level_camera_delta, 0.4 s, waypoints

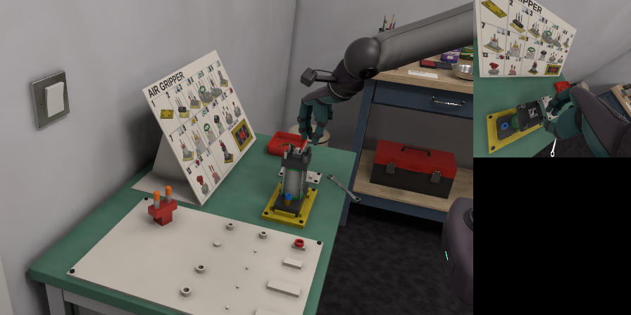R 195 412 930, 1 100 -1, -40 1 92, 14, tips 15 32 124, 24 61 125, 6 62 125, -10 40 66, -21 39 60. Base. Camera 588, 3 46 89, 100 -6 0

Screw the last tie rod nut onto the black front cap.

R499499500502534500501t500501500i500499500m500500500r500500500l500500500 B500500500
